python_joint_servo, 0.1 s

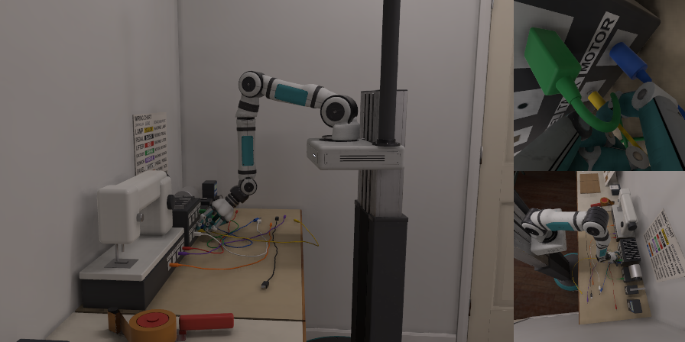R joints 25 67 114 -34 -48 -145, 579 -125 46, 72 12 -68, -64 49 -59, 23, tips 0 25 113, 7 0 132, -15 -19 81, -3 9 132, -32 -3 149. Torso joints 814. Base. Camera 384 1657 561, -1 -99 -15, -100 1 0
arm.servo_j([0.432, 1.170, 1.990, -0.586, -0.837, -2.523])
arm.gripper.move(0.023)
arm.move_thumb(0.000, 0.025, 0.113)
arm.move_index(0.007, 0.000, 0.132)
arm.move_middle(-0.015, -0.019, 0.081)
arm.move_ring(-0.003, 0.009, 0.132)
arm.move_little(-0.032, -0.003, 0.149)
torso.move(0.814)
base.move(0.000, 0.000, 0.000)

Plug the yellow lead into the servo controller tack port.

arm.servo_j([0.423, 1.163, 1.966, -0.590, -0.815, -2.501])
arm.move_thumb(0.000, 0.028, 0.107)
arm.move_index(0.006, 0.000, 0.132)
arm.move_middle(-0.013, -0.017, 0.093)
arm.move_ring(-0.003, 0.008, 0.132)
arm.move_little(-0.027, -0.007, 0.147)
